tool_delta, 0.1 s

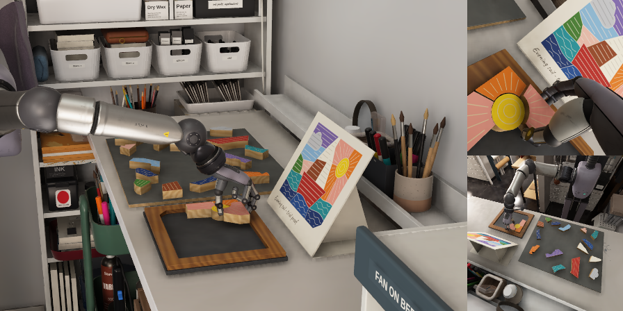R 4 635 1517, 1 100 -1, 97 0 24, 45, tips 13 9 105, 20 67 105, 5 67 105, -8 36 47. Base. Camera 675, 0 32 95, 100 0 0

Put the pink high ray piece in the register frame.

R500500505500500500485t501512499i500494499m500494499r500500501 B500500500
